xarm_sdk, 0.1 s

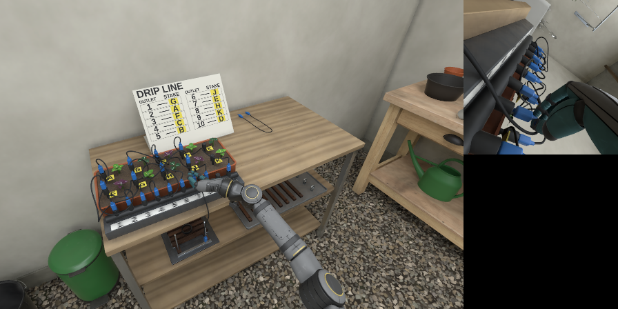R 771 83 953, 98 17 -9, -14 95 28, 0, tips 11 36 102, 16 48 105, 3 47 105. Base. Camera 153 214 1544, 71 -31 -63, -40 -92 0
arm.set_servo_cartesian([771.0, 82.7, 953.5, 108.7, 73.0, 117.9])
arm.set_gripper_position(0)
arm.move_thumb(11.2, 35.8, 102.5)
arm.move_index(16.5, 48.1, 104.7)
arm.move_middle(2.8, 47.5, 104.9)
base.move(0.0, 0.0, 0.0)

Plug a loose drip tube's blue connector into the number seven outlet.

arm.set_servo_cartesian([772.0, 83.0, 945.3, 109.9, 73.0, 118.9])
arm.move_thumb(16.2, 59.8, 89.5)
arm.move_index(16.5, 29.1, 95.7)
arm.move_middle(3.8, 37.5, 99.9)
base.move(-0.1, 0.2, 0.0)
